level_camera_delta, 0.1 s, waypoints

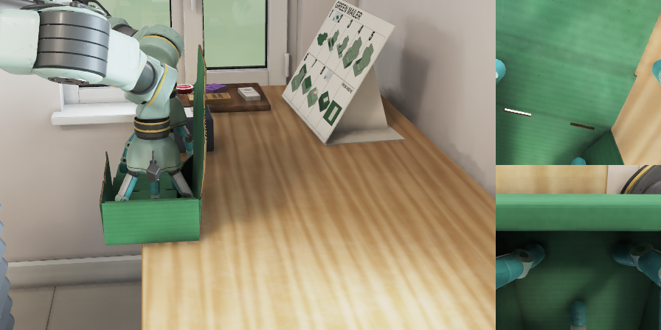R -162 557 1270, -1 100 0, -92 -1 40, 74, tips 0 -45 147, 39 23 147, -40 23 146. L -165 543 1468, 0 100 0, 63 0 78, 142, tips 0 83 147, 71 -41 146, -71 -41 147. Base. Camera 1355, 0 34 94, 100 0 0

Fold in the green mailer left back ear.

R499512500499501499503t500499500i494498501m491504501 L501500500501501500500t500499500i500500500m499500500 B500500500
